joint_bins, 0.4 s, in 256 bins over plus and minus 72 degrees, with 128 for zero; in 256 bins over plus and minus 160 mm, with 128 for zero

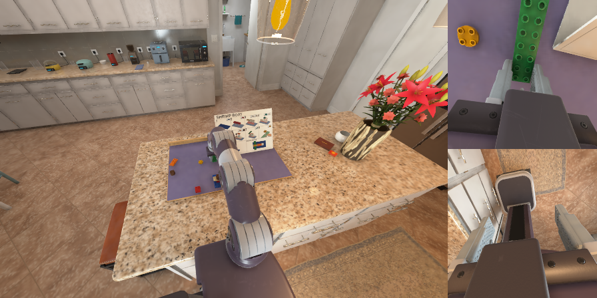R joints -15 1 6 125 0 48 15, 330 -113 1220, 0 0 -100, 0 -100 0, 94. L joints 90 60 20 53 0 37 3, 59 754 980, -1 18 -98, 100 4 0, 31. Torso joints 864. Base. Head 76 45. Camera -39 83 1743, 17 69 -71, 97 -24 0

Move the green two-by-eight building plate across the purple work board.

128 128 128 128 128 128 128 255 144 108 140 150 134 115 107 0 128 128 128 128 128 128
